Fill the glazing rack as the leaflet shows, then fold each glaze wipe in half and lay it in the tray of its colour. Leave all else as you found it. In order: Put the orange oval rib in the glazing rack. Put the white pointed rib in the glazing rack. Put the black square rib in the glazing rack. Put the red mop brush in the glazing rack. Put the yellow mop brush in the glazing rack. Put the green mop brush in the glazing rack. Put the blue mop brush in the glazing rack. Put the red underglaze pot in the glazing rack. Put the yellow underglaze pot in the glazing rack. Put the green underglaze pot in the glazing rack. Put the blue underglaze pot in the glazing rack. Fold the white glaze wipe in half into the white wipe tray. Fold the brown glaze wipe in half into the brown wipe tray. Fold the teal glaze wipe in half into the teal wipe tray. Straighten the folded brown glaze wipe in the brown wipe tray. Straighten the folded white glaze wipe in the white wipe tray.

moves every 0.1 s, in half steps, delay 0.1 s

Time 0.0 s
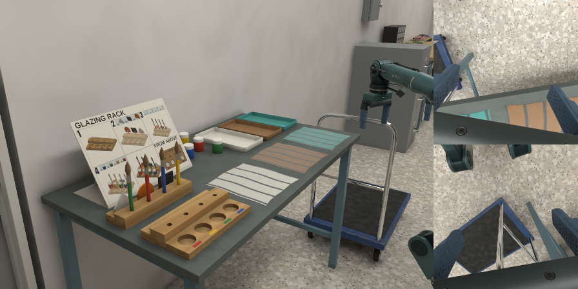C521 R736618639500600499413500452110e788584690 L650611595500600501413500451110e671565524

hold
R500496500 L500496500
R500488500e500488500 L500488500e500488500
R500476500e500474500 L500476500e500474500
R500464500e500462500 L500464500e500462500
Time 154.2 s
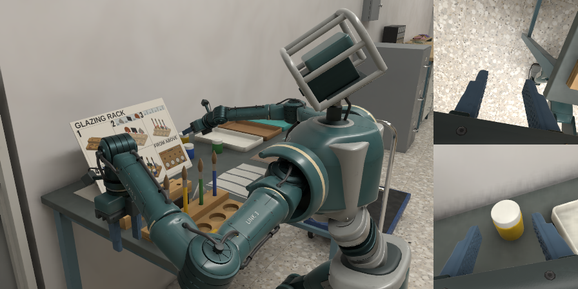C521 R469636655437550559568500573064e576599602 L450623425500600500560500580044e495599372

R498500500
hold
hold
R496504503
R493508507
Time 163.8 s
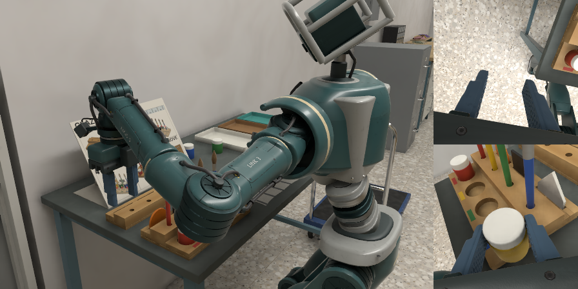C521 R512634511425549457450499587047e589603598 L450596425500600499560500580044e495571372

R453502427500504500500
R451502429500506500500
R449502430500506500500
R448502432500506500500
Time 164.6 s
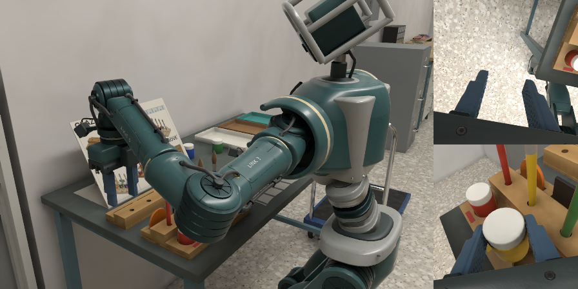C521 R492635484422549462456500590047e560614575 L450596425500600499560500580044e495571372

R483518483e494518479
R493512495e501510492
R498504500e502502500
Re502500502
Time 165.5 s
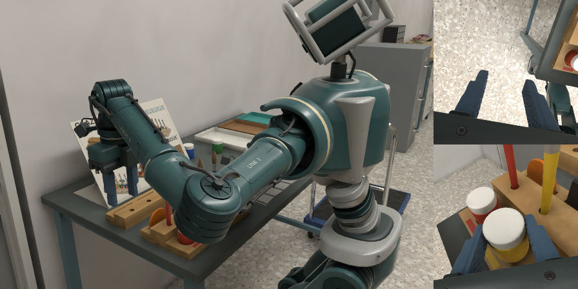C521 R488639479422550463457499590047e557617569 L450596425500600500560500580044e495572373

R493504497
R495508497
R498510498
R500512500
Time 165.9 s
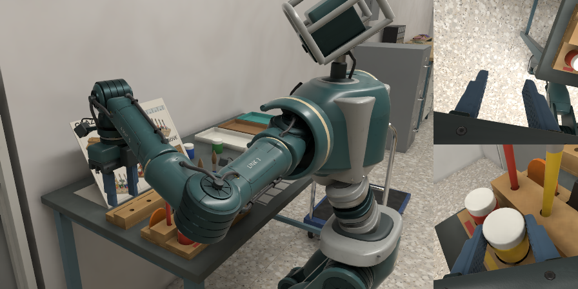C521 R486640478422550463457499590047e557618569 L450596425500600500560500580044e495572373

R500512502
R500512502
R500512500
R502510500
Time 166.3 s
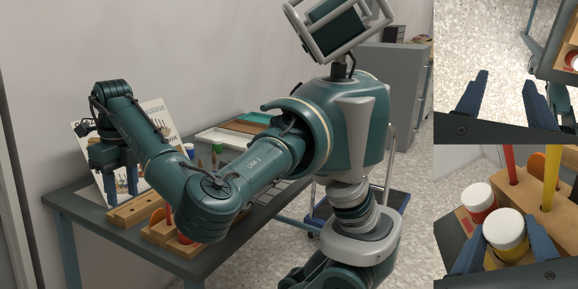C521 R486642478422550463457500590047e558619568 L450596425500600500560500580044e495572373

R502506500
R502504500
R500500500500500500500
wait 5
R500500500500500500514
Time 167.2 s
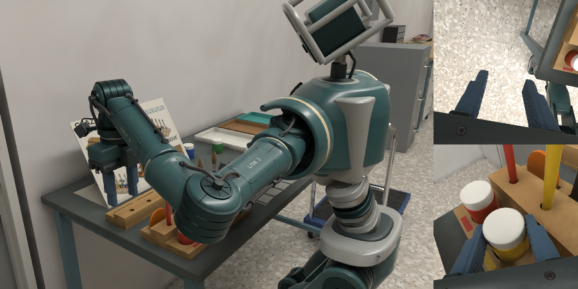C521 R486643478421549463457500590047e558619568 L450596425500600500560500580044e495572373

R500500500500500500506
hold
hold
hold
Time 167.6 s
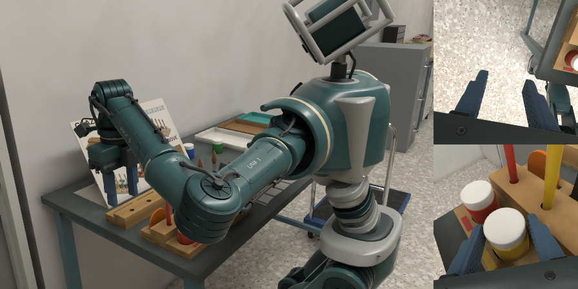C521 R486643478421549463457500590053e558619568 L450596425500600500560500580044e495572373

hold
R507486503
R514472508
R528462524502500498505
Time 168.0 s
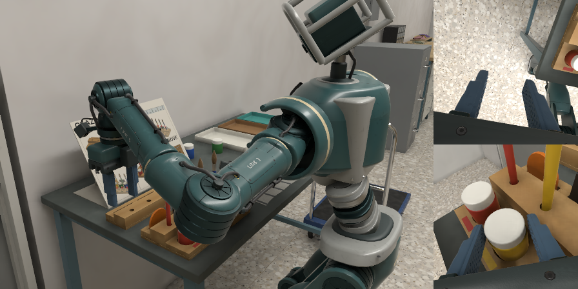C521 R488640479421549463457500590053e558618570 L450596425500600500560500580044e495572373

R540464542503498495500
R551474558503496493500
R557486571503494491500
R560496577505494491500
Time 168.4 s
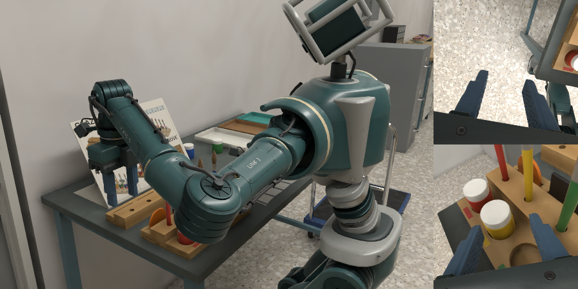C521 R496635488424552462455499589058e562614578 L450596425501600500560500580044e495572373

R560500579505494491500
R556502580504494489500e577454568
R552502580504496489500
R547500583507496491500
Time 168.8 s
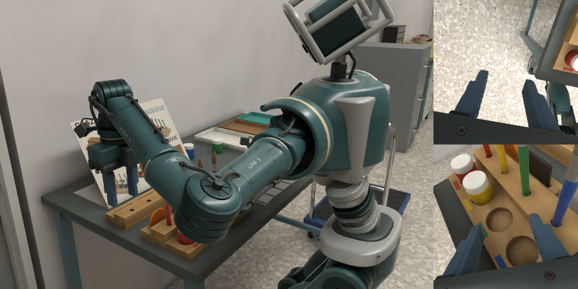C521 R510635507430560461451500587058e580602597 L450596425501600500560500580044e495572373

R543500584507496491505
R534498590504500489500
R526498595504506489503
R517496599503512491500
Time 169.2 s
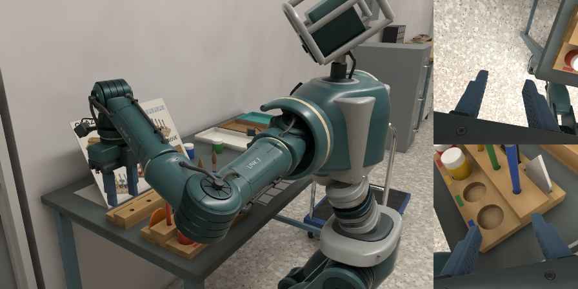C521 R517634526434566463452500588061e598588605 L450596425500600500560500580044e495572373

R507496600503518493500
R497494600503526493500
R491490601501532494500
R487488602501534494500
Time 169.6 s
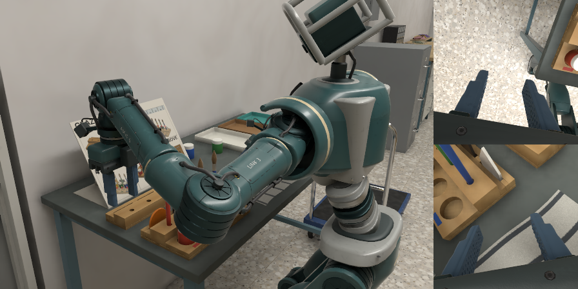C521 R517633547432569476467501595061e611580607 L450596425500600500560500580044e495572373

R487486600501534494504
R484488598501534494500
R486490598501534494500
R487492600501534496500
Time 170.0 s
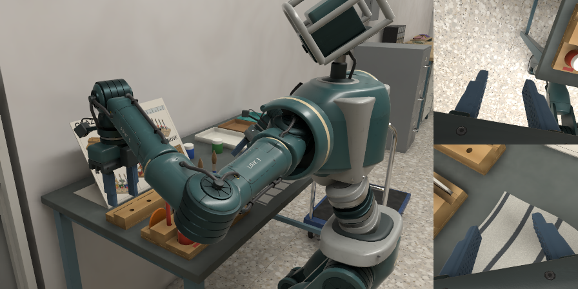C521 R514630567431572493491502600065e617576607 L450596425500600500560500580044e495572373

R489492601501534496500
R489494601501534494500
R489496601501536494503
R487498600501536496500
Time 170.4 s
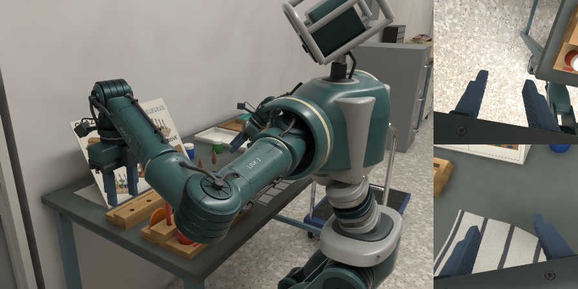C521 R512629589434575510516501599068e618574606 L450596425500600500560500580044e495572373

R487498602501536496496
R487500602502536498500
R487504600502538498500
R485512600502538498500
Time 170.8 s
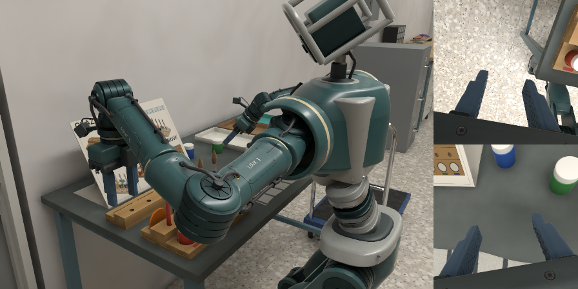C521 R509629610441576527542500591064e615575607 L450596425500600500560500580044e495572373

R480516597502538500500
R481518592500538500500
R484518582500534500500
R487514565502528500500e462502500
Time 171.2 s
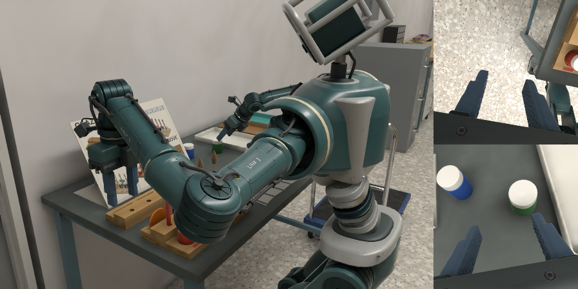C521 R506633629451577541564500577064e607577607 L450596425500600500560500580044e495572373

R491510544502518500500
R496502523500510500500
R499502508
hold
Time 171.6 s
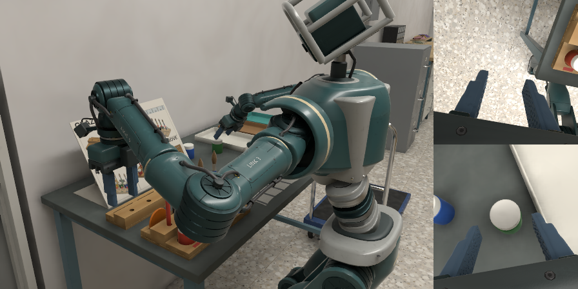C521 R505634635455577546571500571064e603576607 L450596425500600500560500580044e495571372

hold
R498504500
R496510503
R491520506
R490526510
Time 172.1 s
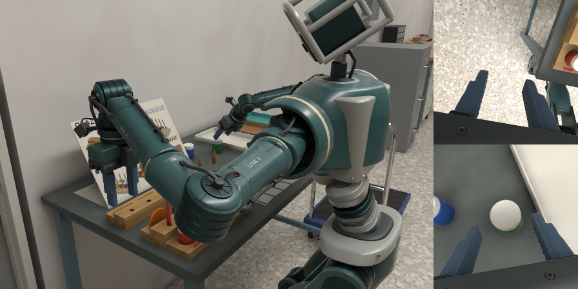C521 R504635636455577546571500571064e602577607 L450596425500600500560500580044e495572372

R488528510
R488528510502498502500
R488528512
R490526510500500500503
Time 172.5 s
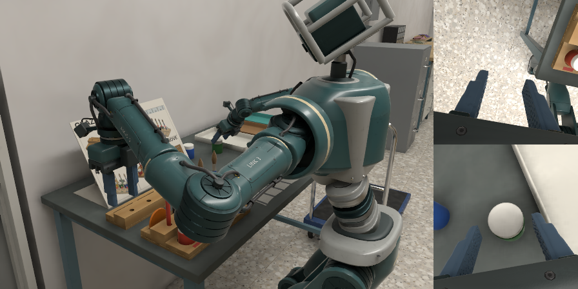C521 R501641638454576546570499571064e598580607 L450596425500600500560500580044e495572372

R491520508
R495514505500500502496
R498508502
R500502502500500500500
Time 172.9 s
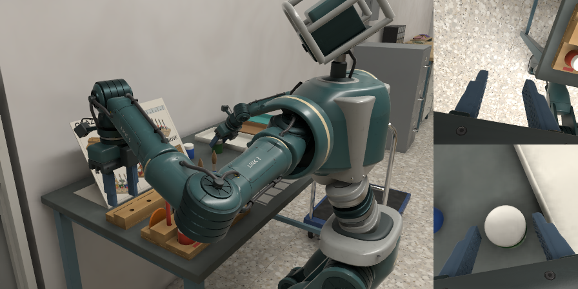C521 R500645639454576546570500571062e597582606 L450596425500600500560500580044e495572372

hold
hold
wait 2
R500500498500500500497
hold
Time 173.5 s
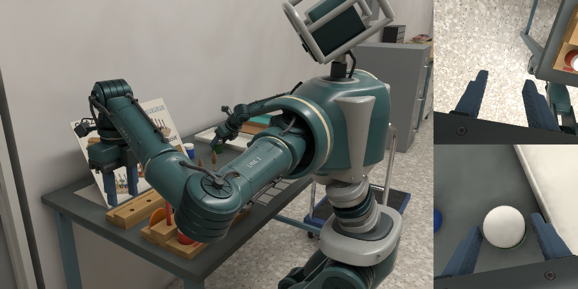C521 R500645639454576546570500571062e597582606 L450596425500600500560500580044e495572372

R500500500500500500497
hold
R500500500500500500497
hold
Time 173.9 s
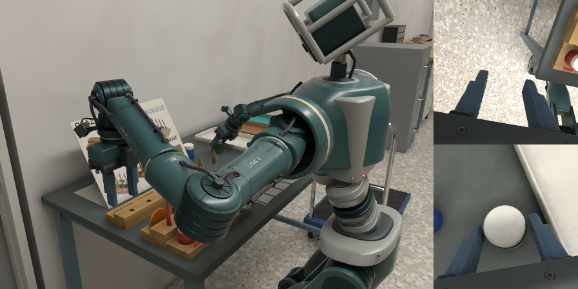C521 R500645639454576546570500571054e597582606 L450596425500600500560500580044e495572372

R500500500500500500497
hold
R500500500500500500497
hold
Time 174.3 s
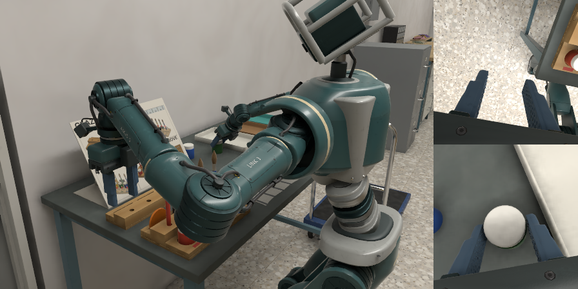C521 R500645639454576546570500571048e597582606 L450596425500600500560500580044e495572372

R500500500500500500497
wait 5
R500500500500500500495
hold
hold
hold
hold
R498488500
R498474498
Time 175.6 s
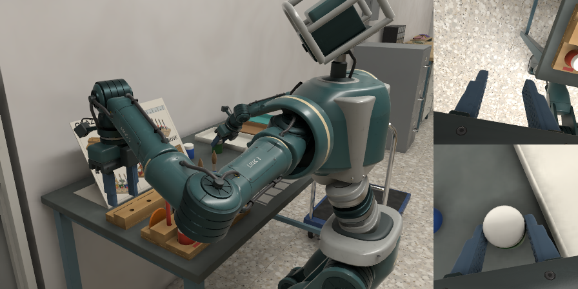C521 R500645639454576546570500571047e597582606 L450596425500600500560500580044e495572372

R501454492500498500500
R509446480500492500500
R519456454500482500500
R526476429500474500500
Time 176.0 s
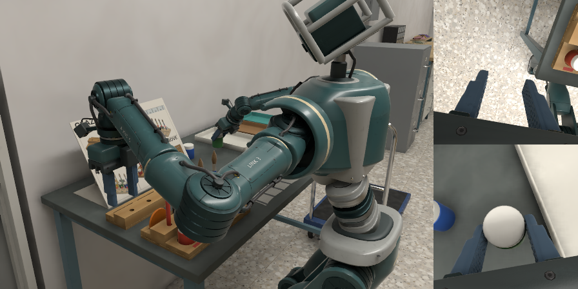C521 R501636637452576544568499574047e599578607 L450596425501600500560500580044e495572372

R528488416500470500500
R526492412500468500500
R526494412500468500500
R527494408500466500500
